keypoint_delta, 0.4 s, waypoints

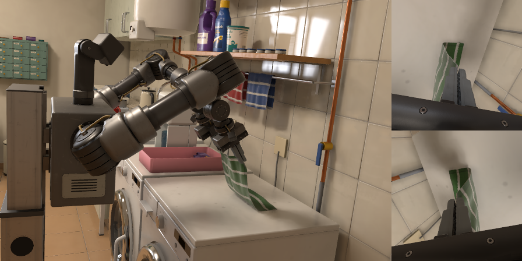R 191 330 1314, 52 83 20, -77 56 -30, 2. L 126 330 1480, 52 83 20, 77 -56 30, 2. Base. Camera 1375, 2 18 98, 100 -8 0

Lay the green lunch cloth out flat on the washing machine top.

R399603460478517492468515488 L399602459470522489475513491 B500500500
